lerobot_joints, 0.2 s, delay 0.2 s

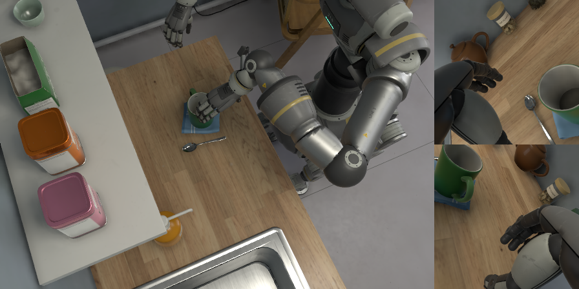R joints 99 66 -76 120 83 -63 16, 560 -188 142, -1 0 -100, 78 63 0, 40, tips 13 13 104, 17 66 105, 4 66 105, -10 66 102, -23 67 92. L joints 114 42 -87 123 63 -87 80, 564 79 173, 1 0 -100, -100 4 -1, 81, tips 12 18 99, 18 -97 100, 3 -97 101, -10 -97 98, -24 -95 81. Torso joints 217. Camera 787 578 1275, -15 -34 -93, -92 40 0
{"right_j1.pos": 99.3, "right_j2.pos": 66.0, "right_j3.pos": -76.0, "right_j4.pos": 120.0, "right_j5.pos": 82.5, "right_j6.pos": -62.9, "right_j7.pos": 16.5, "right_grip.pos": 49, "right_thumb_x.pos": 12.6, "right_thumb_y.pos": 13.1, "right_thumb_z.pos": 104.4, "right_index_x.pos": 17.3, "right_index_y.pos": 65.7, "right_index_z.pos": 105.4, "right_middle_x.pos": 3.7, "right_middle_y.pos": 65.5, "right_middle_z.pos": 105.1, "right_ring_x.pos": -10.5, "right_ring_y.pos": 65.7, "right_ring_z.pos": 102.3, "right_little_x.pos": -23.5, "right_little_y.pos": 67.4, "right_little_z.pos": 91.9, "left_j1.pos": 114.0, "left_j2.pos": 41.7, "left_j3.pos": -87.2, "left_j4.pos": 123.5, "left_j5.pos": 62.9, "left_j6.pos": -86.8, "left_j7.pos": 79.5, "left_grip.pos": 100, "left_thumb_x.pos": 12.3, "left_thumb_y.pos": 18.4, "left_thumb_z.pos": 99.0, "left_index_x.pos": 17.8, "left_index_y.pos": -96.8, "left_index_z.pos": 99.6, "left_middle_x.pos": 3.4, "left_middle_y.pos": -97.3, "left_middle_z.pos": 100.8, "left_ring_x.pos": -10.1, "left_ring_y.pos": -97.5, "left_ring_z.pos": 98.2, "left_little_x.pos": -23.9, "left_little_y.pos": -94.8, "left_little_z.pos": 80.7, "t1.pos": 217.0}

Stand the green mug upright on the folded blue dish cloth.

{"right_j1.pos": 99.3, "right_j2.pos": 65.9, "right_j3.pos": -76.1, "right_j4.pos": 119.9, "right_j5.pos": 82.5, "right_j6.pos": -62.9, "right_j7.pos": 16.4, "right_grip.pos": 50, "right_thumb_x.pos": 12.7, "right_thumb_y.pos": 13.2, "right_thumb_z.pos": 104.4, "right_index_x.pos": 17.3, "right_index_y.pos": 65.7, "right_index_z.pos": 105.4, "right_middle_x.pos": 3.7, "right_middle_y.pos": 65.6, "right_middle_z.pos": 105.0, "right_ring_x.pos": -10.4, "right_ring_y.pos": 65.8, "right_ring_z.pos": 102.3, "right_little_x.pos": -23.4, "right_little_y.pos": 67.6, "right_little_z.pos": 91.8, "left_j1.pos": 115.8, "left_j2.pos": 53.4, "left_j3.pos": -84.7, "left_j4.pos": 130.4, "left_j5.pos": 67.3, "left_j6.pos": -86.6, "left_j7.pos": 74.5, "left_grip.pos": 100, "left_thumb_x.pos": 12.3, "left_thumb_y.pos": 18.9, "left_thumb_z.pos": 98.8, "left_index_x.pos": 17.3, "left_index_y.pos": -96.9, "left_index_z.pos": 99.4, "left_middle_x.pos": 3.5, "left_middle_y.pos": -97.3, "left_middle_z.pos": 100.6, "left_ring_x.pos": -10.1, "left_ring_y.pos": -97.7, "left_ring_z.pos": 98.2, "left_little_x.pos": -24.0, "left_little_y.pos": -95.6, "left_little_z.pos": 80.1, "t1.pos": 216.9}
